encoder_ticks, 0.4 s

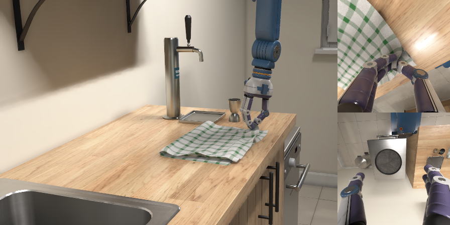R joints 164 1 84 -1 -79 -90, 533 -234 1334, 0 0 -100, 0 100 0, 126, tips 0 -75 146, 12 74 147, -12 74 147. L joints 134 13 129 -115 -17 146, 435 291 947, 15 14 -98, -73 -65 -20, 0, tips 0 7 146, 12 -1 147, -12 -4 148. Torso joints 838. Camera 76 1709 1340, 40 -88 -23, -91 -41 -4
3920,2062,3008,2034,1147,1021,126,0,-75,146,12,74,147,-12,74,147,3568,2200,3515,736,1856,3708,0,0,7,146,12,-1,147,-12,-4,148,838

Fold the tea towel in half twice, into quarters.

3919,2062,3007,2034,1147,1021,126,0,-75,146,12,74,147,-12,74,147,3567,2218,3510,745,1848,3684,1,0,20,145,12,-18,147,-12,-19,147,838
